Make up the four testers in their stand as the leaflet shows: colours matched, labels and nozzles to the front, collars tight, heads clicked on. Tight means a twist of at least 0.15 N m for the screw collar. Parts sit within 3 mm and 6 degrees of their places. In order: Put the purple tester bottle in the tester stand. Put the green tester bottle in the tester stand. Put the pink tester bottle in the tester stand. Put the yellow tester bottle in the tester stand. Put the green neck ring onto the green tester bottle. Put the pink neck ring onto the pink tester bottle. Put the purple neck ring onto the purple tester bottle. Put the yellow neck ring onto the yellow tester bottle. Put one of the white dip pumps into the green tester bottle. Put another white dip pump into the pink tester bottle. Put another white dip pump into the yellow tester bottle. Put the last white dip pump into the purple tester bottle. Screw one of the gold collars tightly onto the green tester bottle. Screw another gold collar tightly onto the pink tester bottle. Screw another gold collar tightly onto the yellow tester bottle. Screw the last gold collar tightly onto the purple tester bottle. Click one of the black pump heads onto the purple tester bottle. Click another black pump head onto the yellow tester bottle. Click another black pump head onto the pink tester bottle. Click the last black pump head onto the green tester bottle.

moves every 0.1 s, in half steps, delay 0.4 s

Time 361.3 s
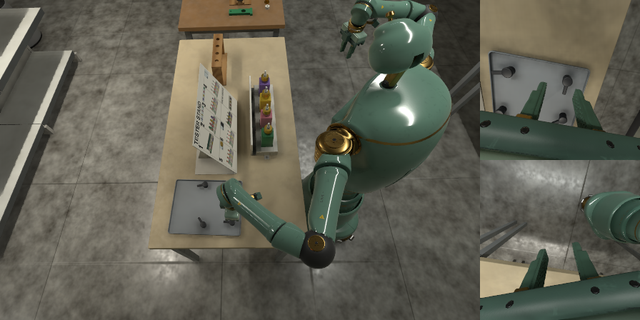C563 R616715495500600500540500408040e686677502 L486745316500600500492500400043e541671273

L498526502
L500518502
L500510502
L500504502
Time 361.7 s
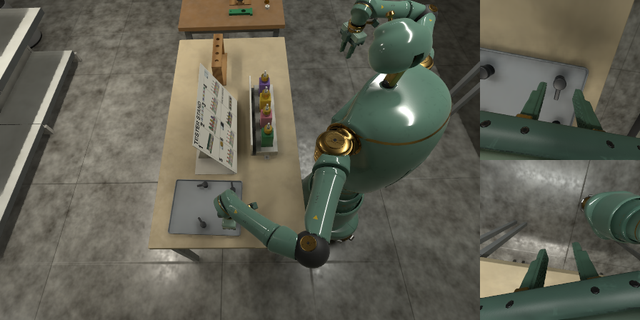C563 R616715495500600500540500408040e686677502 L483755312500600500492500400043e539674274

hold
hold
hold
hold
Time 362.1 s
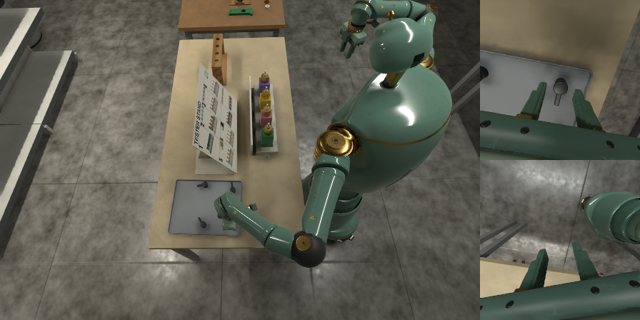C563 R616715495500600500540500408040e686677502 L483760312500600500492500400043e537676274

hold
L498500500
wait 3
L502502500
L504506500
L502512500
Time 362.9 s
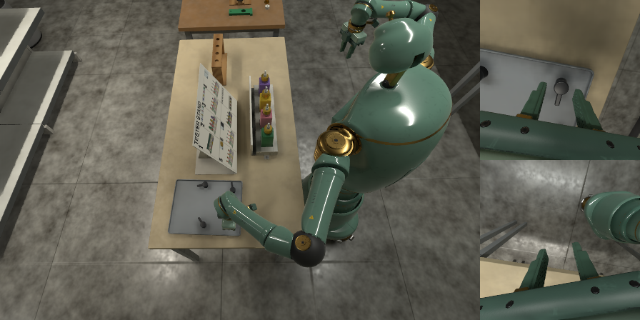C563 R616715495500600500540500408040e686677502 L483760313500600500492500400043e537676274

L502516498
L500518498
L500518498
L500514498
L500508498
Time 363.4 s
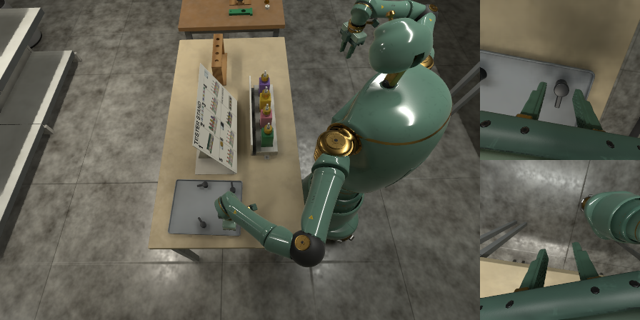C563 R616715495500600500540500408040e686677502 L483762313500600500492500400043e536676274

hold
hold
L500500500500500500493
hold
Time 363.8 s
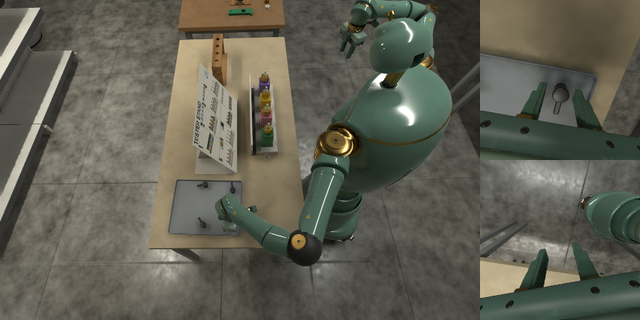C563 R616715495500600500540500408040e686677502 L483765312500600500492500400043e535677275

L500500500500500500493
hold
L502498500500500500493
hold
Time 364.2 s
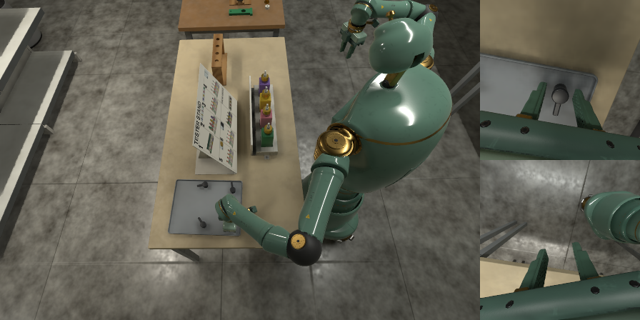C563 R616715495500600500540500408040e686677502 L483766312500600500492500400036e535677275

L500500500500500500493
hold
L500500500500500500493
hold
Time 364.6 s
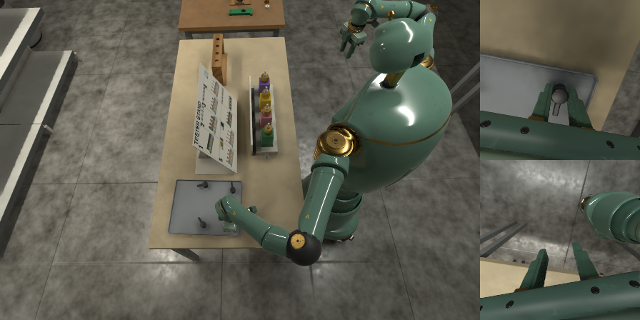C563 R616715495500600500540500408040e686677502 L483766312500600500492500400024e535677275

hold
L500486500
L500468498500498500500
L504444500500492500500e524492490
L508426504500484500500
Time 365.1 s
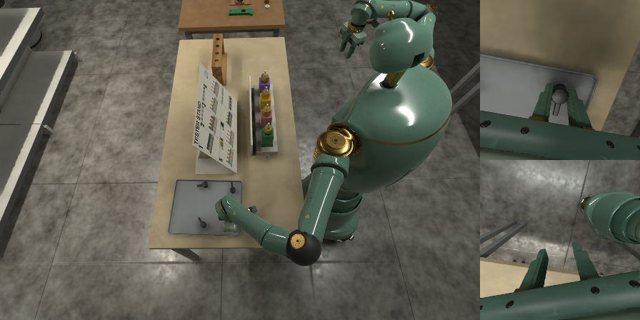C563 R616715495500600500540500408040e686677502 L483766312500600500492500400023e535677275

L510428510500474500500
L512442516500468498500
L512450518500464498500
L512452520500464498500e504484500
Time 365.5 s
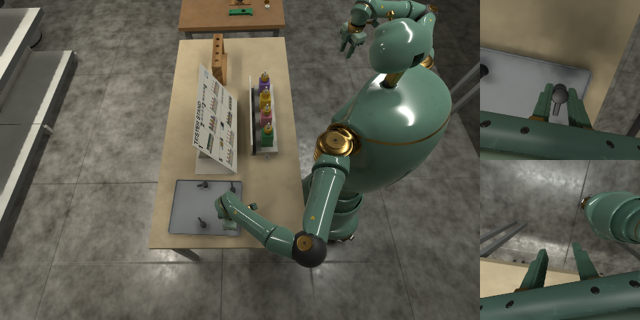C563 R616715495500600500540500408040e686677502 L483757312499600500496500400023e538675274

L512454522500464500500
L511458526500464500500
L513462530500464498500
L513466534500464498500
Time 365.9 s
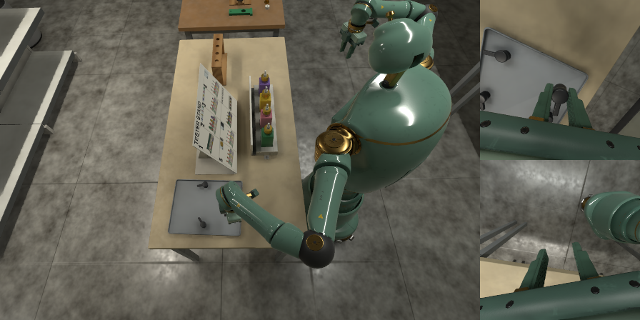C563 R616715495500600500540500408040e686677502 L486744316500600500521500402023e541670273

L511470540500466500500
L511472544500466500500e480490510
L511474550502464500500
L513476556502464500500
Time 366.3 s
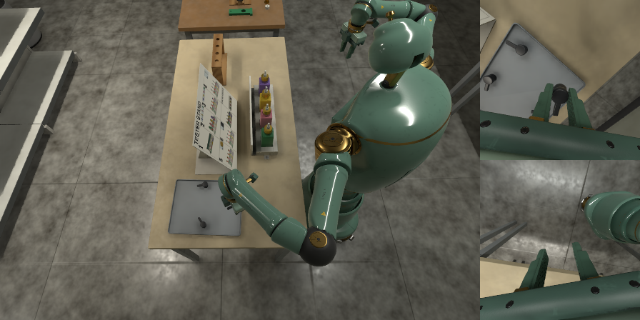C563 R616715495500600500540500408040e686677502 L489735322500600500547500412023e541666274

L513478558500464500500
L513478560500464498500
L515480560502464498500
L515482560502464500500e453510525
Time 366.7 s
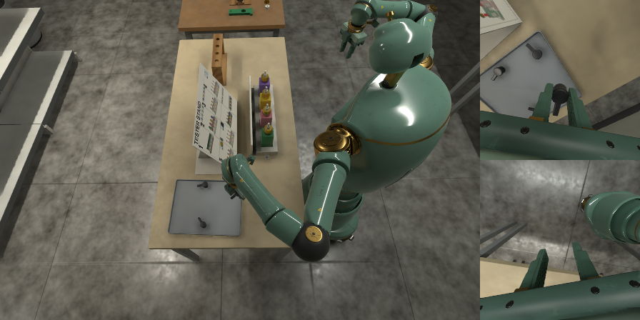C563 R616715495500600500540500408040e686677502 L491729333499600500569500428023e536662276

L515480562500464500500
L513478564500464500500
L511480566500464500500
L509480564500464500500
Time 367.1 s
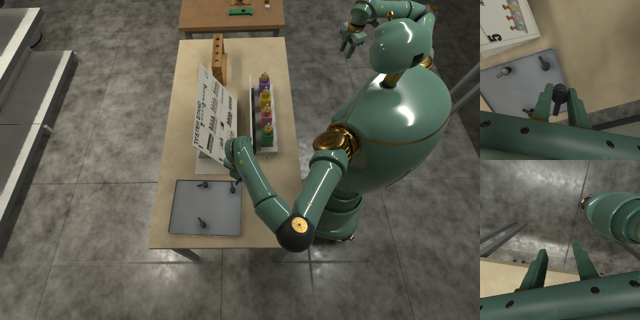C563 R616715495500600500540500408040e686677502 L494724346500600500586500449023e527660281

L509480562502462500500
L511482562502462500500
L513484562500464498500
L515484562500464500500
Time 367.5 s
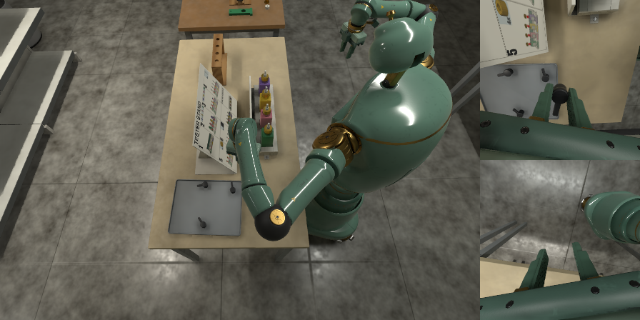C563 R616715495500600500540500408040e686677502 L497720360500600499597500474023e515665289

L515484566500464500500
L517486570500464500500e460502581
L517488574500464500500
L516490576500464500500e472476575
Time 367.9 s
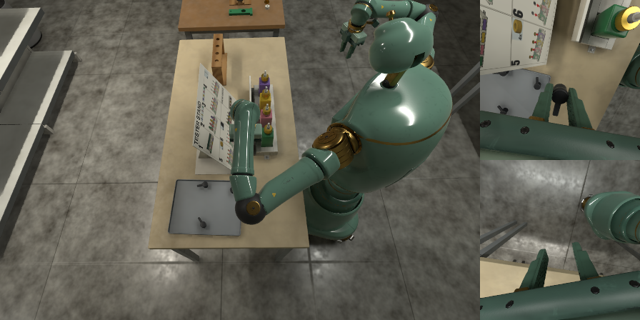C563 R616715495500600500540500408040e686677502 L499716374501600500600499502023e501681303

L518494580500462500500e476466578
L518496586502462500500
L518496590502464500500
L518496592502464500500
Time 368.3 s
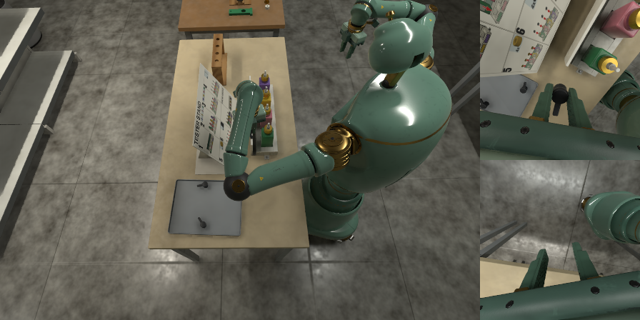C563 R616715495500600500540500408040e686677502 L503713390500600499596500529023e492684321

L520498592502464500500
L520502594504464500500
L522504592504462500500
L522502590502462500500
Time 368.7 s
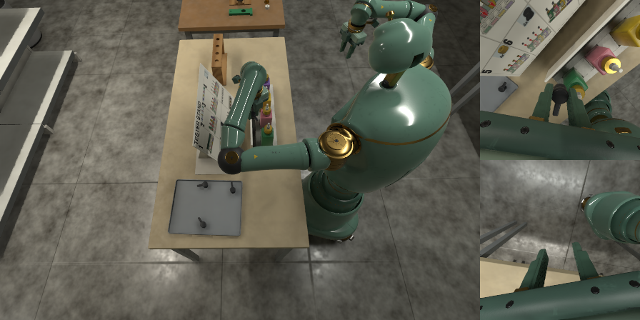C563 R616715495500600500540500408040e686677502 L506712410500600498584501554023e488678341

L522500590502464500500
L522500590504464500500e528494583
L522502590504464500500
L524502591502464500500
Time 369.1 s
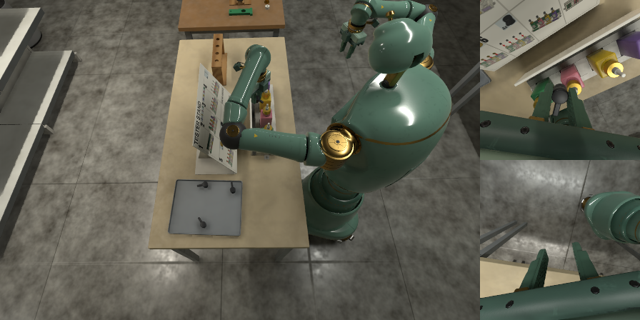C563 R616715495500600500540500408040e686677502 L511712430500600499565501576023e489675361

L524498591502464500500
L522494588504464500500
L518496588504462500500e557496575
L516498588502464500500
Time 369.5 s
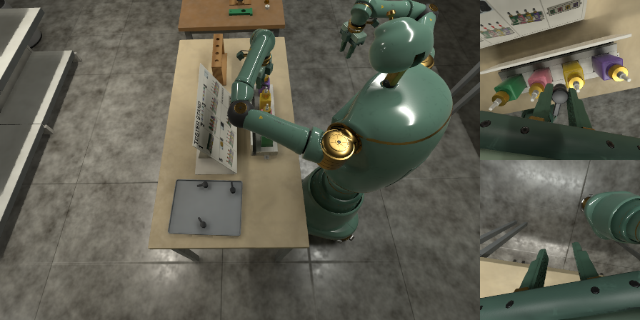C563 R616715495500600500540500408040e686676502 L516712450500600499543501591023e495672380

L512506576502470502500
L509512558504478502500
L505516530504488500500
L502518510
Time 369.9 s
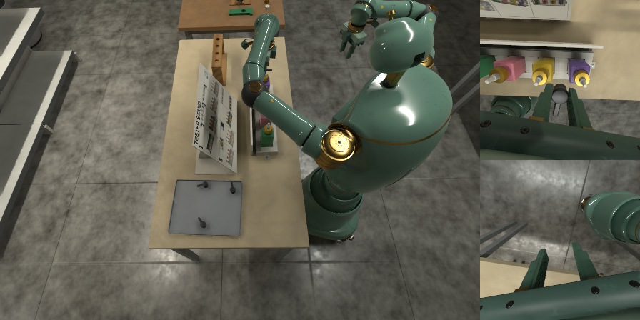C563 R616715495500600500540500408040e686677502 L521712470501600499516501599023e507669398

L498518502
L500516500
L500516500
L498516500
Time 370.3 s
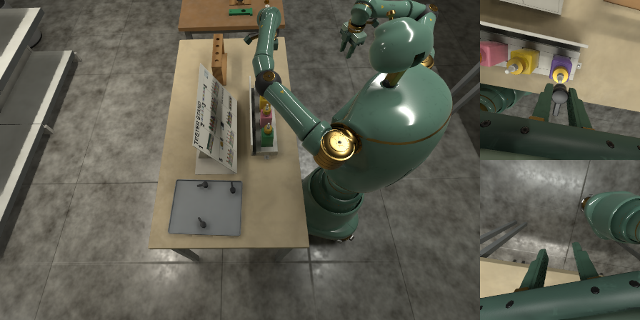C563 R616715495500600500540500408040e686677502 L523714480500600500502500600023e519669409

L498512498
L500508498
hold
hold
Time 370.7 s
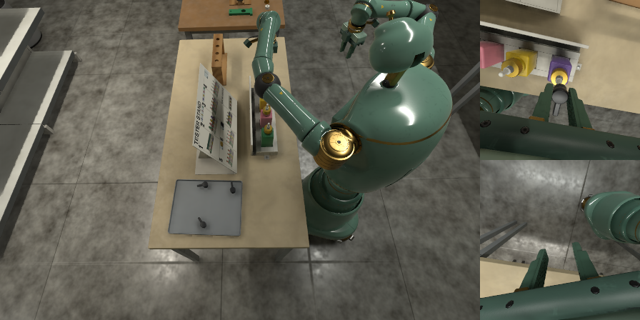C563 R616715495500600500540500408040e686677502 L523718481500600500502500600023e518671409

hold
hold
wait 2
L500500496
hold
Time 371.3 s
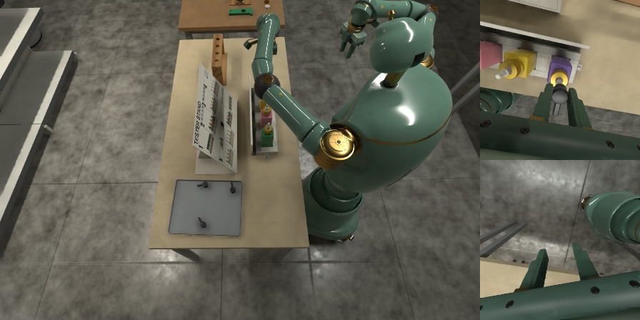C563 R616715495500600500540500408040e686677502 L522719481500600500502500600023e518673409

L500498498
L502498500
hold
L500500498
L500502498
hold
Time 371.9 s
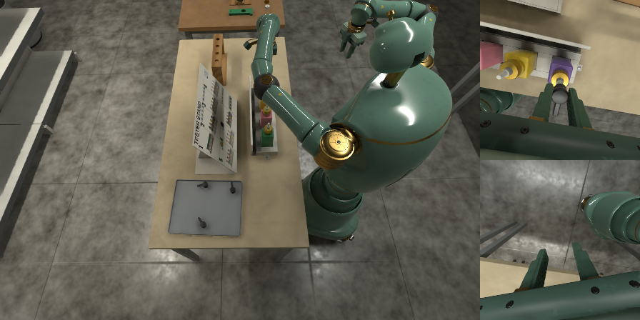C563 R616715495500600500540500408040e686677502 L522720480500600500502500600023e518673408

L500502500
L500504500
L500504498
L500502498
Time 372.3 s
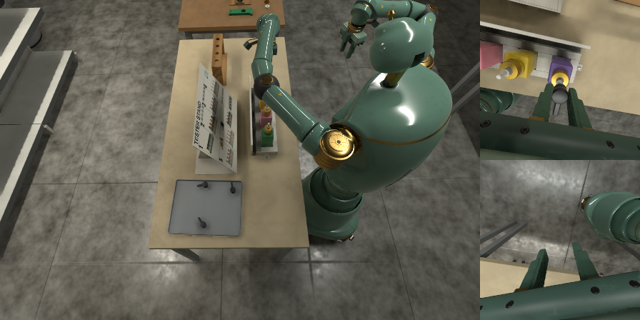C563 R616715495500600500540500408040e686677502 L522720480500600500502500600023e518673408

hold
L502500500
hold
hold
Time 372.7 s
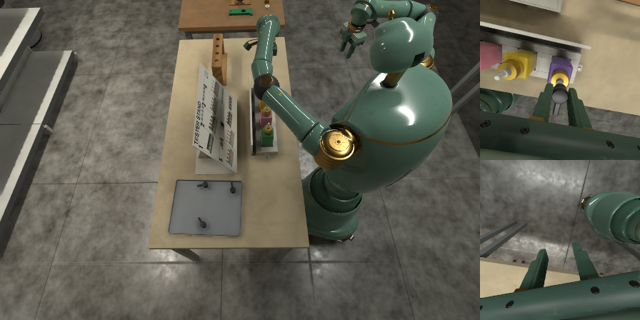C563 R616715495500600500540500408040e686677502 L522721480500600500503500600023e518673408

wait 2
L502500498
L502500496
L502500496
L502500498
hold
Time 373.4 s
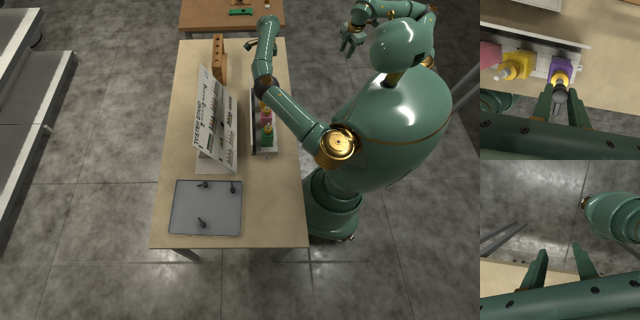C563 R616715495500600500540500408040e686677502 L523721480500600500502500600023e518674408

L502500500
hold
L502502498
hold
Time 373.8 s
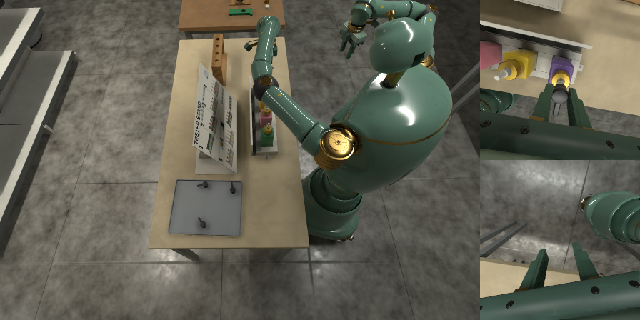C563 R616715495500600500540500408040e686677502 L523721480500600500502500600023e517674408

L500504498
L498506500
L498506500
hold
L500506498
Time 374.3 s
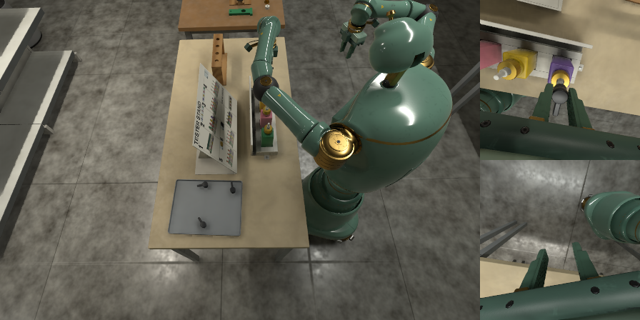C563 R616715495500600500540500408040e686677502 L523722480500600500502500600023e517674408

hold
hold
hold
hold
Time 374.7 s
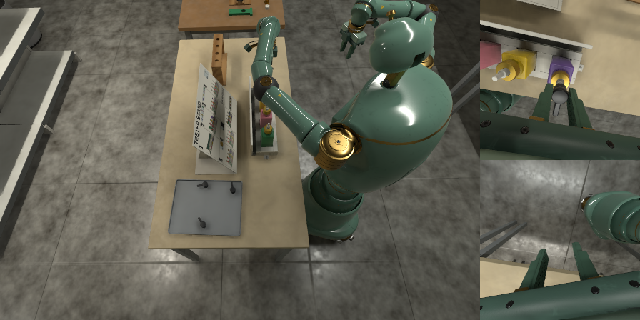C563 R616715495500600500540500408040e686677502 L523723480500600500503500600023e517675408

hold
L500506500
L500508500
L498508500
L498510500
L498510500
L498510500
hold
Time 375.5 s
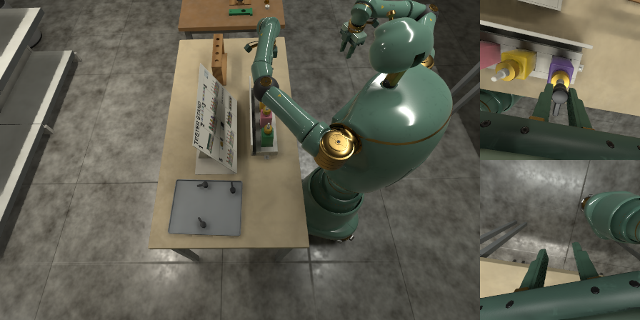C563 R616715495500600500540500408040e686677502 L523723480500600500503500600023e517675408

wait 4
L498510498
L498512500
L498512500
L500512498
hold
hold
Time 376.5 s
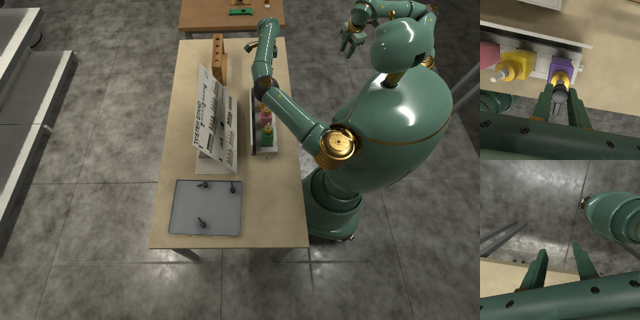C563 R616715495500600500540500408040e686677502 L523723480500600500503500600023e517675408

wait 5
L500510500
L500512500
hold
L500512500
hold
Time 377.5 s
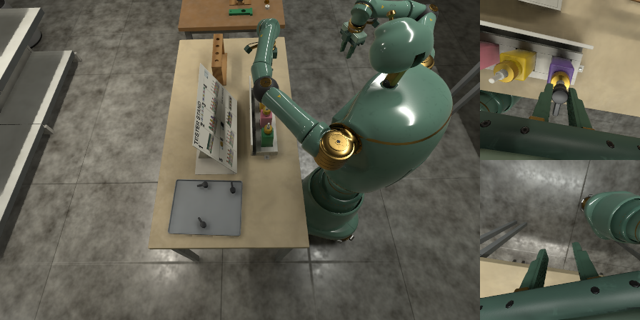C563 R616715495500600500540500408040e686677502 L523724480500600500503500600023e517676408

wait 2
L500514500498500500490
hold
L500518498
L500520500
L500522500
L500524498
